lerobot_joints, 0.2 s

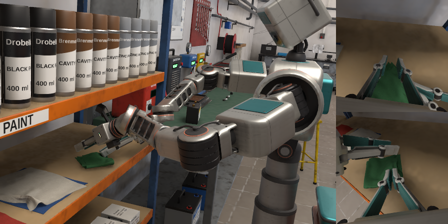R joints 90 -12 -113 68 -154 40 70, 657 265 949, 63 56 -54, 67 -74 0, 4. L joints 63 59 -71 105 52 -48 -122, 720 315 974, 80 -23 -55, -28 -96 0, 28. Torso joints 308. Camera 71 1442 1424, 28 -93 -23, -95 -31 9
{"right_j1.pos": 90.5, "right_j2.pos": -12.2, "right_j3.pos": -113.2, "right_j4.pos": 68.2, "right_j5.pos": -154.3, "right_j6.pos": 40.1, "right_j7.pos": 69.9, "right_grip.pos": 3, "left_j1.pos": 63.1, "left_j2.pos": 59.1, "left_j3.pos": -71.2, "left_j4.pos": 104.8, "left_j5.pos": 51.5, "left_j6.pos": -47.5, "left_j7.pos": -122.5, "left_grip.pos": 19, "t1.pos": 307.5}

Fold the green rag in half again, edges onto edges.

{"right_j1.pos": 89.8, "right_j2.pos": -12.3, "right_j3.pos": -113.3, "right_j4.pos": 67.6, "right_j5.pos": -154.7, "right_j6.pos": 39.7, "right_j7.pos": 70.0, "right_grip.pos": 4, "left_j1.pos": 63.1, "left_j2.pos": 59.1, "left_j3.pos": -71.2, "left_j4.pos": 104.8, "left_j5.pos": 51.5, "left_j6.pos": -47.5, "left_j7.pos": -122.5, "left_grip.pos": 19, "t1.pos": 307.5}
